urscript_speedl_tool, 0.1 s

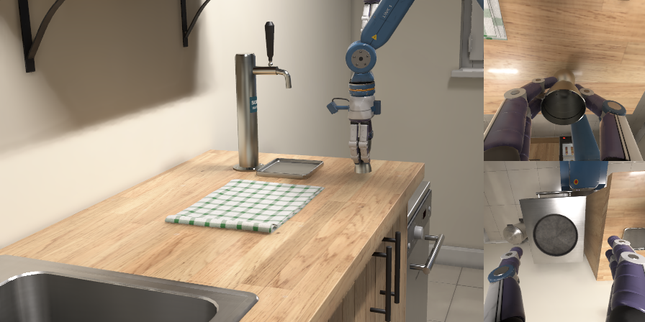R 375 114 1961, 0 100 0, -41 0 -91, 126, tips 0 -75 146, 12 74 147, -12 74 147. L 275 371 1555, 4 100 4, 41 -5 91, 19, tips 0 19 145, 12 -19 147, -12 -15 146. Camera 1340, -1 23 97, 100 4 0

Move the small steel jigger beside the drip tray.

speedl(in_tool([0.000, 0.000, 0.000, 0.00, 0.00, 0.00]), a=5) # right
rq_move(0) # right
set_thumb([0.000, 0.000, 0.000]) # right
set_index([0.000, 0.000, 0.000]) # right
set_middle([0.000, 0.000, 0.000]) # right
speedl(in_tool([0.163, 0.084, 0.010, 0.00, 0.00, 0.00]), a=5) # left
rq_move(248) # left
set_thumb([0.000, -0.013, 0.002]) # left
set_index([0.000, 0.000, 0.000]) # left
set_middle([0.000, 0.000, 0.000]) # left
